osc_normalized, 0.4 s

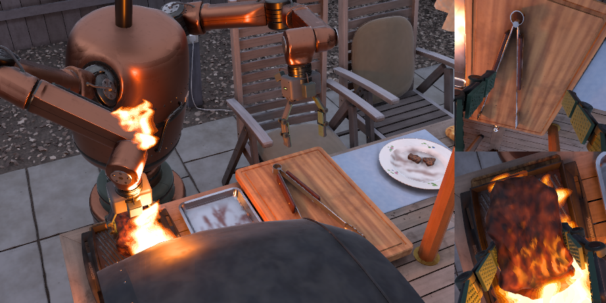R 327 -483 120, -18 18 -97, 70 71 0, 86. L 664 -80 216, 21 -20 -96, 69 72 0, 102. Camera 904 -1222 1064, -31 73 -62, 93 38 -2

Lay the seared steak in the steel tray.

[0.065, 0.050, -0.002, 0.000, 0.000, 0.000, -0.20, 0.000, 0.001, 0.000, 0.000, 0.000, 0.000, -0.47]
